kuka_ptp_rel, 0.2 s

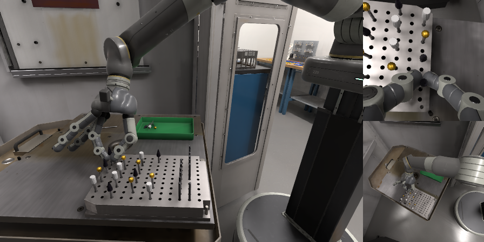R joints 4 70 -27 60 46 72 -47, 813 -99 74, 27 42 -86, 90 -43 8, 0, tips 0 -13 175, 30 120 161, 0 9 177, -30 118 163. Torso joints 852. Base. Camera 806 362 359, -36 -84 -41, -92 40 0

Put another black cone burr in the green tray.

PTP_REL {A1 -1.49, A2 -2.96, A3 -1.68, A4 0.65, A5 -3.15, A6 1.68, A7 2.40}
SET_index({index_x 0.0, index_y -4.8, index_z 3.6})
SET_ring({ring_x 0.0, ring_y -5.0, ring_z 3.5})
